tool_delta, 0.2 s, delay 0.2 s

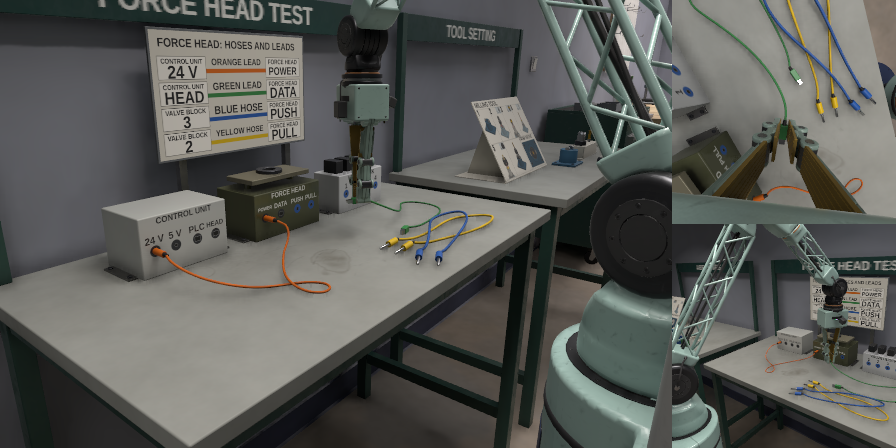R 58 279 1158, 0 100 -5, 34 -4 -94, 14. Camera 1234, 0 29 96, 100 0 0

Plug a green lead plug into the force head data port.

R426515502505494556494
